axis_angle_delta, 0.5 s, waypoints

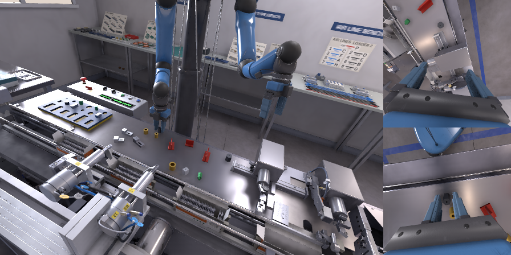R 399 -252 925, 0 0 -100, 54 84 0, 29. L 661 161 1185, 21 -2 -98, -38 92 -10, 94. Base. Camera 1206 -318 1523, -78 23 -58, 20 97 12

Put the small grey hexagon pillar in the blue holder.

right position: 0.0 0.0 0.5; rotation: 0.02 -0.97 -0.24 0.1; gripper: 0.0
base: 0.0 0.0 0.0
